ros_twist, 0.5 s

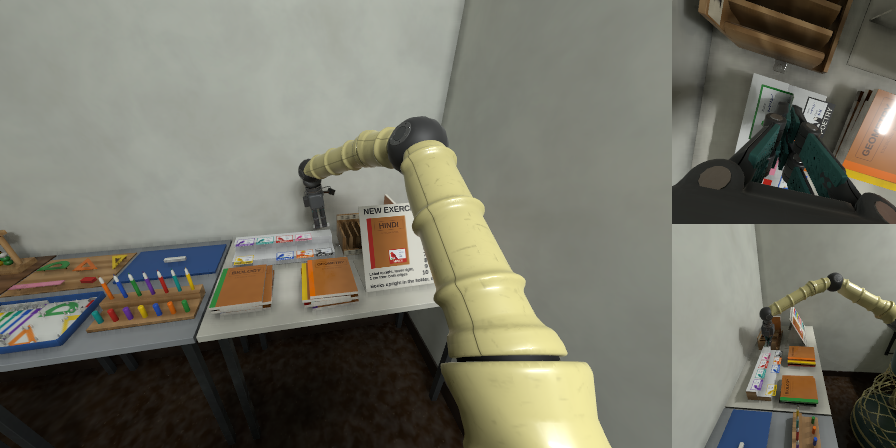R 936 -417 137, -2 -15 -99, -95 32 -3, 0. Base. Head -29 28. Camera 130 -45 607, 77 -43 -47, -48 -88 0

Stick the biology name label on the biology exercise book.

twist: {linear: {x: -0.029, y: 0.075, z: 0.061}, angular: {x: 0.04, y: -0.04, z: 0.03}}
gripper: {position: 0.000}
cmd_vel: {linear: {x: 0.000, y: 0.000}, angular: {z: 0.000}}
head: {pan: 0.00, tilt: 0.00}
